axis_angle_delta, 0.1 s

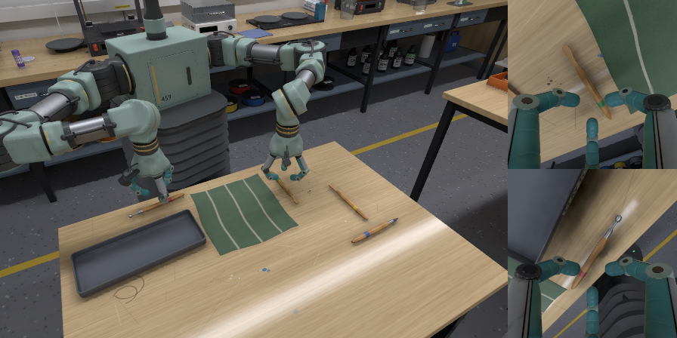R 365 -238 36, 0 0 -100, -99 10 0, 40, tips 0 -28 133, 24 14 133, -24 14 133. L 537 76 37, 0 0 -100, -27 -96 0, 40, tips 0 28 133, 24 -14 132, -24 -14 132. Base. Camera 1031 -472 628, -60 52 -61, 66 75 0

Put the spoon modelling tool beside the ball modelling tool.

right position: 0.0 0.0 -0.9; gripper: 4.0; thumb: 0.0 0.0 0.0; index: 0.0 0.0 0.0; middle: 0.0 0.0 0.0
left position: 0.1 0.1 -0.9; rotation: -0.41 -0.88 0.22 0.1; gripper: 4.0; thumb: 0.0 0.0 0.0; index: 0.0 0.0 0.0; middle: 0.0 0.0 0.0
